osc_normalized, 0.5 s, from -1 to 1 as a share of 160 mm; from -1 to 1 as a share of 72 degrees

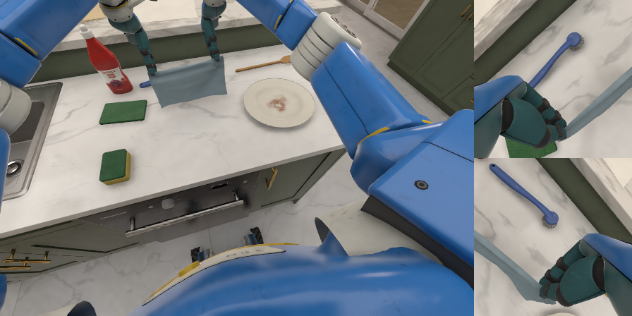R 690 -132 152, -47 -2 -88, 88 5 -47, 0, tips 14 39 125, 21 48 125, 5 48 125. L 677 65 152, -47 -3 -88, -88 -5 47, 0, tips 14 -39 125, 21 -49 125, 8 -50 125. Base. Camera 132 -21 471, 49 -16 -86, -31 -95 0

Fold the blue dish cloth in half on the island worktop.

[0.002, 0.004, -0.020, 0.006, -0.160, 0.000, 1.00, 0.000, 0.000, 0.000, 0.000, 0.000, 0.000, 0.000, 0.000, 0.000, 0.007, -0.001, -0.016, 0.011, -0.158, 0.000, 1.00, 0.000, 0.000, 0.000, 0.000, 0.000, 0.000, 0.000, 0.000, 0.000, 0.000, 0.000, 0.000]
